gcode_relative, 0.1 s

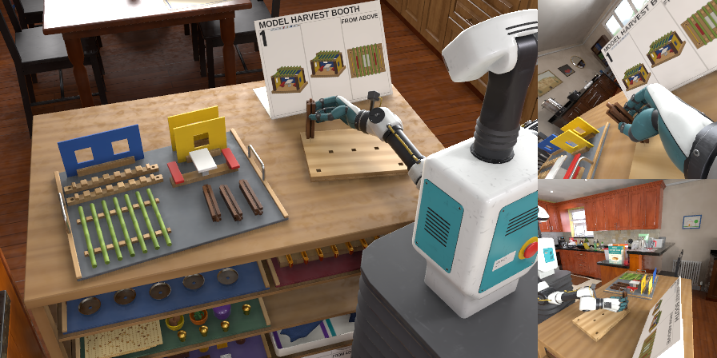R 702 -127 103, 48 86 -20, 88 -47 9, 15, tips 14 30 124, 21 60 126, 4 60 125, -13 59 121, -28 57 109. Base. Camera -509 707 1076, 67 -38 -64, -51 -86 -2

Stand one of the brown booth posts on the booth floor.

G91 G1 X0.1 Y-0.4 Z-1.0 A0.0 B0.0 C0.0 S0.4
